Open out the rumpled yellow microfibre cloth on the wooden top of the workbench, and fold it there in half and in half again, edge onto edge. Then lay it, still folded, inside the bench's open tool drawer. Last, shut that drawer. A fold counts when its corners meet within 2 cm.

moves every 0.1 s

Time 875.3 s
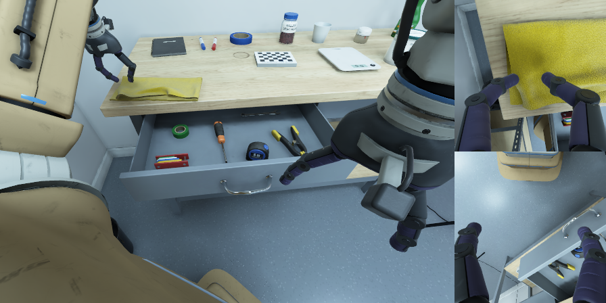C547 R537561280500600500422500562126t500426646i500574647e570490237 L417576398501596527600500500030t500523646i500477646e449501335

L498518500500500500500
L500511498
L500504498
hold
hold
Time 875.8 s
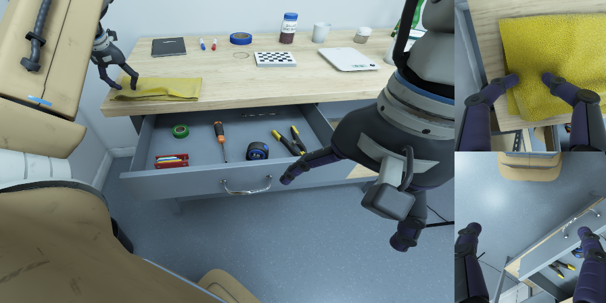C547 R537561280500600500422500562126t500426646i500574647e570490237 L416582399501596527600500499030t500523646i500477646e449505337

Lt500495500i500504500
L500500498
Lt500495500i500504500
Lt500495500i500504500
Lt500495500i500504501
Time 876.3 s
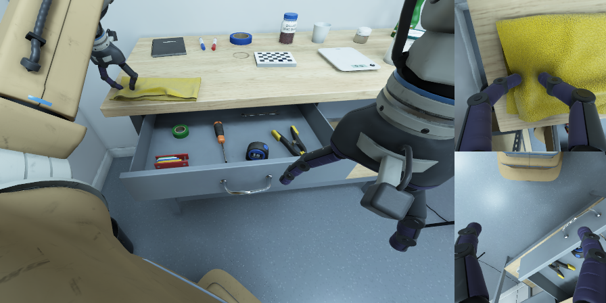C547 R537561280500600500422500562126t500426646i500574647e570490237 L416582399501596527600499499020t500518646i500481646e449505337

Lt500494500i500504501
Lt500494500i500505500
Lt500494500i500506500
Lt500494500i500506500
Lt500493499i500506500
